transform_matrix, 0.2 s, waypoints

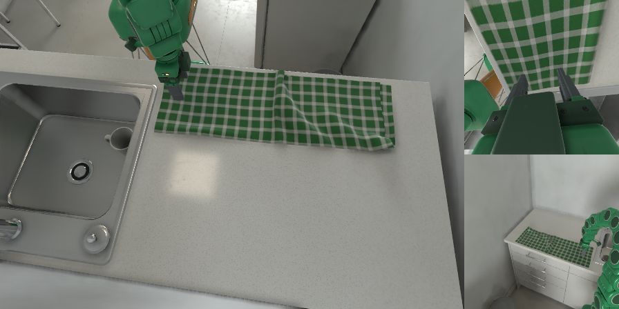R 262 -447 962, 1 -1 -100, 6 -100 1, 62. Camera 491 -854 1564, -9 34 -93, 99 13 -5
matrix: 0.998 0.059 0.010 0.262 0.059 -0.998 -0.007 -0.447 0.009 0.008 -1.000 0.962; gripper: 0.062

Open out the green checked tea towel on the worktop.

matrix: 0.999 0.050 0.010 0.306 0.050 -0.999 -0.007 -0.433 0.009 0.008 -1.000 0.972; gripper: 0.056
